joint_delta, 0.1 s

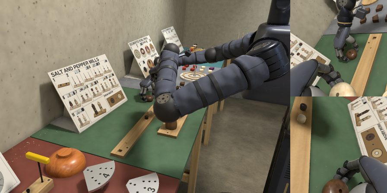R joints 60 33 -68 62 96 -57 -47, 625 -168 20, -8 4 -100, 46 89 0, 46, tips 15 15 124, 24 76 125, 6 76 125, -10 42 56, -22 42 51. L joints 58 29 -59 116 51 -81 37, 483 8 177, -4 -7 -100, -79 61 -1, 45, tips 15 -15 124, 24 -76 125, 7 -74 126, -10 -42 56, -22 -42 51. Torso joints 720. Base. Camera 119 1014 579, 38 -84 -39, -91 -41 2

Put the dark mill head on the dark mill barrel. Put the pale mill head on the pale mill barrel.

R500500500501499500501485t501509499i499496500m500495499r500500501l501500500 L518475503565516443550485t501491499i500504500m500505498r500500500l501501501 B500500500
